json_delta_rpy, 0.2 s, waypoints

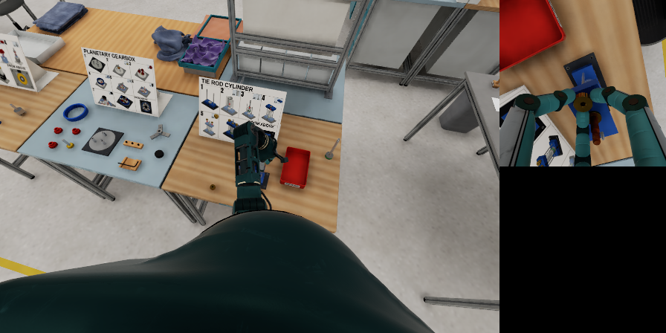R 546 57 958, 1 0 -100, -55 83 -1, 24, tips 0 -20 151, 18 10 152, -17 10 152. Base. Camera 95 14 1720, 48 11 -87, 21 -98 0

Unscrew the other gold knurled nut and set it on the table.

{"arm": {"position": {"x": -0.4, "y": 0.3, "z": -0.9}, "rotation": {"roll": 0.0, "pitch": 0.1, "yaw": -0.1}, "grip": 0.27, "thumb": {"thumb_x": 0.0, "thumb_y": -7.7, "thumb_z": 1.0}, "index": {"index_x": 7.4, "index_y": 4.2, "index_z": 0.1}, "middle": {"middle_x": -7.4, "middle_y": 4.3, "middle_z": 0.0}}, "base": {"forward": -0.2, "left": 0.0, "turn_left": 0.0}}
